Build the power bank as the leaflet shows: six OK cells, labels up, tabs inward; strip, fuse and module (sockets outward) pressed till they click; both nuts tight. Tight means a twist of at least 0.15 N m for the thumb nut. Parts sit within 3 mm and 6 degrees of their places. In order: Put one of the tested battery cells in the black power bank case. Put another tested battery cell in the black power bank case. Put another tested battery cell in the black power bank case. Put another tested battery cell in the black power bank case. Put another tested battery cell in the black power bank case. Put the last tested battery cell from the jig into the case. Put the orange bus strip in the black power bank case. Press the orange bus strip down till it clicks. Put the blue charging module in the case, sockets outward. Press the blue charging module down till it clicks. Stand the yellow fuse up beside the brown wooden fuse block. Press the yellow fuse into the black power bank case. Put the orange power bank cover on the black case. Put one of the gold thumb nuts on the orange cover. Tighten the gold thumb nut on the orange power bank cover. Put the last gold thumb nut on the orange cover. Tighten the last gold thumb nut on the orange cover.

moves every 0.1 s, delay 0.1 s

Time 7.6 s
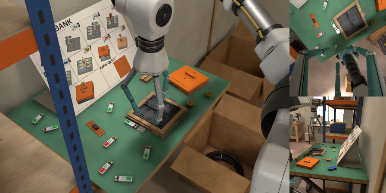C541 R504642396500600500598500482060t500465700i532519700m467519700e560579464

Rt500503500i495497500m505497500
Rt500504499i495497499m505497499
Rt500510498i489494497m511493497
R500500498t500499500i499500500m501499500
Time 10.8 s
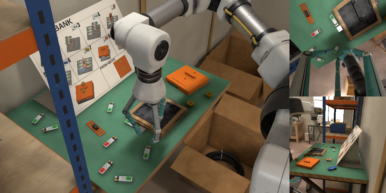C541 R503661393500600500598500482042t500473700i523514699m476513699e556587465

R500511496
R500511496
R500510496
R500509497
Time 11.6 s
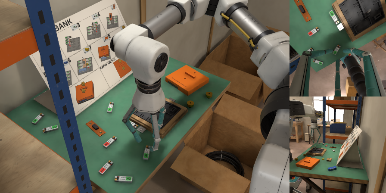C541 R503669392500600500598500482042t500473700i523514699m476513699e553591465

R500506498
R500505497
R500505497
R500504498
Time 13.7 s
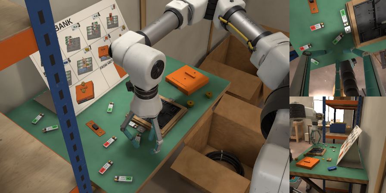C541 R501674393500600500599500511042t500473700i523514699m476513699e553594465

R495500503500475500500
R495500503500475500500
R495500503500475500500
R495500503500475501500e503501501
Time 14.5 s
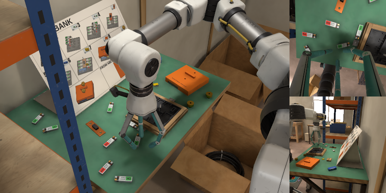C541 R498674396500600500579500561042t500473700i523514699m476513699e553596465

R495500504501476500500
R495500504501475500500
R496500504501475500500
R495500503500475500500
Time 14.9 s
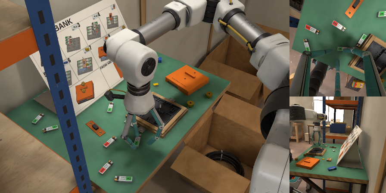C541 R497674397500600500563500578042t500473700i523514699m476513699e553597466

R495500503500475500500
R495501503500475500500
R496502503500476500500
R497503503500480500500
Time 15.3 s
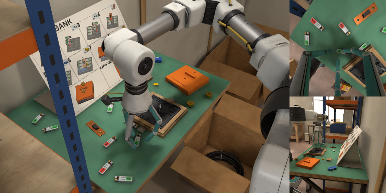C541 R495675399500600500536500593042t500473700i523514699m476513699e553598466

R498504502500485500500e504501502
R499506501500491500500e502503501
R499508500e502503501
R499510499
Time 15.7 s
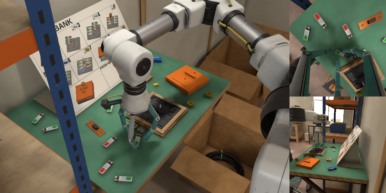C541 R494677400500600500521500598042t500473700i523514699m476513699e553599466

R499509499
R500507499
R500505499
hold
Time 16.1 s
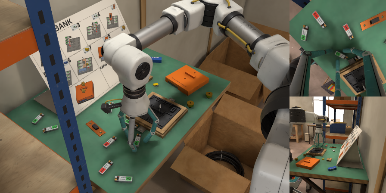C541 R494680400501600500520500598042t500473700i523514699m476513699e553600466

hold
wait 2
Rt500506500i496497500m504498500
hold
Rt500506500i496497500m504498500
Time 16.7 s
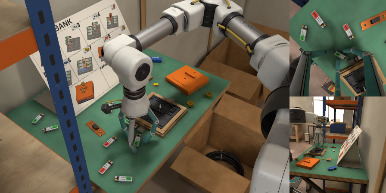C541 R494680400500600500520500598040t500474700i523513700m477513699e553601466

Rt500506500i496498500m504498500
Rt500506500i496498500m504498500
Rt500506500i496498500m504498500
Rt500506500i496498500m504498500
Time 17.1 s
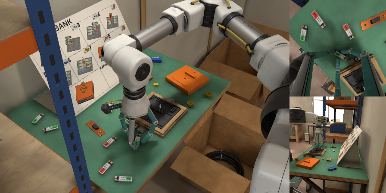C541 R494680400500600500520500598025t500483700i517510699m483510699e553601466

Rt500506500i496498500m504498500
Rt500506500i496498500m504498500
Rt500501500i499499500m500499500
Rt500504498i494496498m506497498
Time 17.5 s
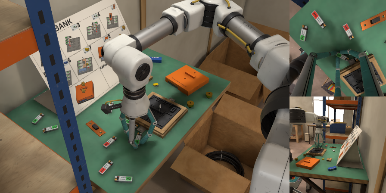C541 R494680400500600500520500598015t500490700i513508700m486508700e553601466

Rt500508496i488493495m511494495
Rt500511496i485492494m515492494
Rt500509497
hold
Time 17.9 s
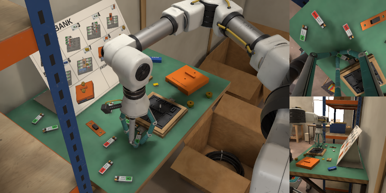C541 R494680400500600500520500598012t500492699i512507699m487507699e553601466

hold
Ri486494494m513493495
hold
hold
R500500498
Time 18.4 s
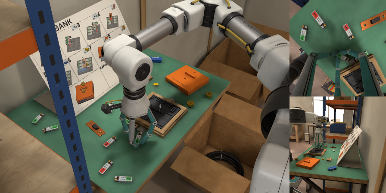C541 R494680400500600500520500598011t500493699i512507699m487507699e553601466

Ri486494495m514494495
R501500498
hold
hold
hold
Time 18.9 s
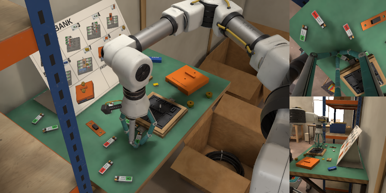C541 R494681400500600500520500598011t500493699i512507699m487507699e553601466

hold
R500497499m515495495
R500495499
R500491500
R501488500
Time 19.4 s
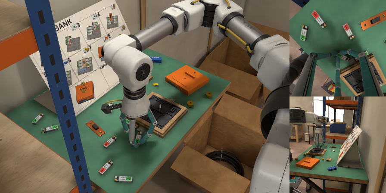C541 R494680400500600500520500598011t500493699i512507699m488508699e553601466

R501485499
R501483499
R501482499
R501482502t500507498i485495495
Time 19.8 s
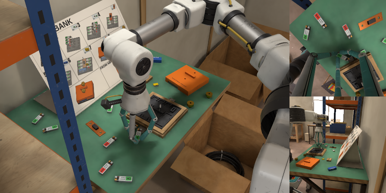C541 R494676400500600500520500598011t500493699i512507699m488508699e553599466

R501484507500502500500
R503486512500506500500
R505490519500511500500
R506493525500515500500
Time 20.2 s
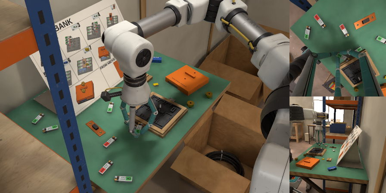C541 R495671403500600500523500597011t500493699i512507699m488508699e555597467

R508496531501518500500
R509497534501519500500
R509499536501520500500e534500511
R509499535500520500500i484495494m515494494
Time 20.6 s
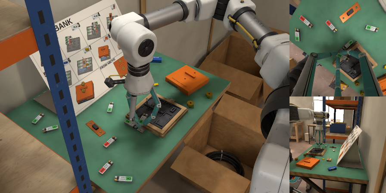C541 R497670413500600500541500591011t500493699i512507699m488508699e563597470

R508501531500519500500
R507502526500517500500
R505505520501512500500
R503506514
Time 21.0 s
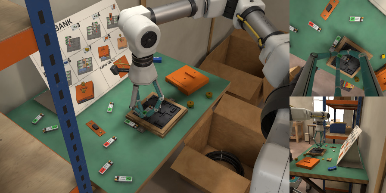C541 R499670423500600499559500581011t500493699i512508699m487508699e572597472

R502507507
R501507503
R500506500
R500504499t500505498m516495495
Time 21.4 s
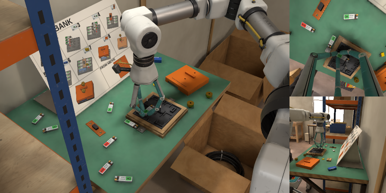C541 R500673426500600500562500579011t500493699i512508699m487508699e575599473

hold
hold
R501500498
hold
hold
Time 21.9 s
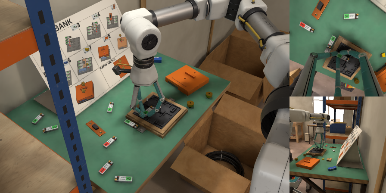C541 R500674426500600500562500579011t500493699i512508699m487508699e575599473

hold
R500499499
hold
R500500499
R500501498
R500502498
R499502498
R500502498
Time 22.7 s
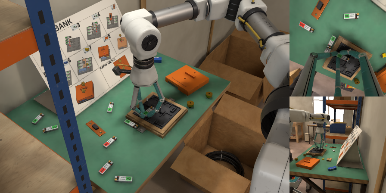C541 R500675426500600500562500579011t500493699i512508699m487508699e575600473

R500502499
hold
R501501499
hold
